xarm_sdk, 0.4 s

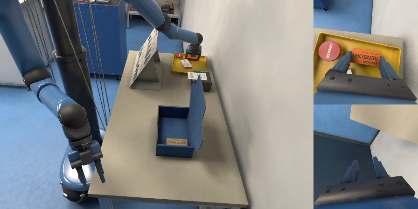R 664 -127 1032, 57 -2 -82, 3 100 0, 44. L -15 828 906, -39 31 -87, 62 79 1, 79. Base. Camera 1038 -158 1677, -62 41 -67, 51 86 6
right.set_servo_cartesian([663.7, -126.8, 1032.4, 179.9, 35.0, 178.1])
right.set_gripper_position(395)
left.set_servo_cartesian([-15.0, 828.1, 906.3, 179.6, -29.7, 142.0])
left.set_gripper_position(714)
base.move(0.0, 0.0, 0.0)

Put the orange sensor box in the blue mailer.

right.set_servo_cartesian([663.7, -126.9, 1032.3, 179.9, 35.0, 178.1])
left.set_servo_cartesian([-24.2, 820.8, 970.6, 179.3, -26.3, 145.5])
left.set_gripper_position(623)
base.move(0.0, 0.1, 0.0)
